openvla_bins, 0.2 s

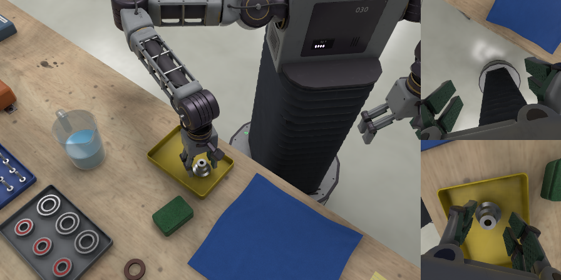R -29 65 973, -1 58 81, -92 32 -24, 60. L 406 -16 781, 0 58 81, -99 8 -6, 112. Camera 879, 0 -58 -81

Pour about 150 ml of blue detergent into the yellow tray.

127 117 116 128 128 128 136 128 128 128 128 128 128 255
